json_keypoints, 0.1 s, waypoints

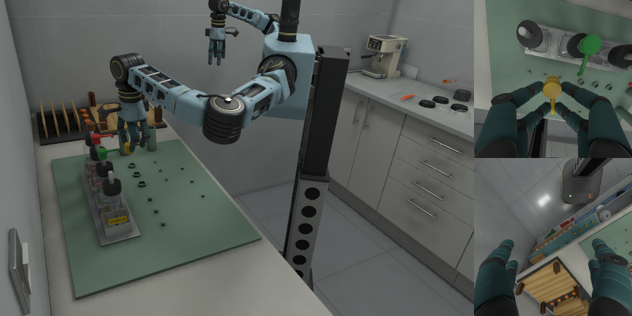R 340 -332 347, 0 0 -100, 0 100 0, 112, tips 19 -66 131, 19 66 131, -19 66 131, -19 -66 131. L 456 363 254, 0 -1 -100, 72 -69 1, 23, tips 19 19 130, 19 -21 130, -19 -10 131, -19 9 131. Base. Camera 78 1253 736, 8 -87 -48, -99 -12 6
{"right": {"points": [339.9, -332.0, 467.2, 339.7, -397.7, 347.1, 339.7, -266.0, 347.3], "thumb": [18.6, -65.9, 131.2], "index": [18.6, 65.7, 131.2], "middle": [-18.6, 65.7, 131.2], "ring": [-18.6, -65.7, 131.2]}, "left": {"points": [455.7, 364.4, 374.1, 471.0, 348.5, 254.2, 440.1, 378.2, 254.0], "thumb": [18.5, 18.5, 130.0], "index": [18.6, -20.5, 130.1], "middle": [-18.6, -9.5, 130.7], "ring": [-18.6, 9.2, 130.5]}, "base": [0.0, 0.0, 0.000]}

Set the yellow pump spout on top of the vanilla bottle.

{"right": {"points": [339.9, -332.4, 467.5, 339.8, -398.2, 347.4, 339.7, -266.5, 347.5]}, "left": {"points": [474.1, 444.4, 390.1, 481.4, 432.8, 270.0, 464.4, 455.7, 270.2], "thumb": [18.5, 11.8, 127.6], "index": [18.6, -10.0, 126.6], "middle": [-18.6, 2.6, 124.9], "ring": [-18.6, -2.8, 124.8]}, "base": [0.0, 0.2, 0.000]}
